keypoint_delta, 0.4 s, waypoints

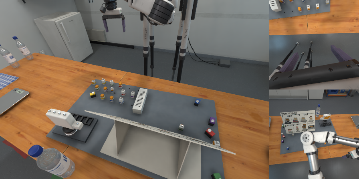R -149 275 862, 0 100 0, -98 0 22, 110. Base. Camera 591, -5 70 72, 100 8 0

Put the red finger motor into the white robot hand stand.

R501500499500500500500499500 B545552466
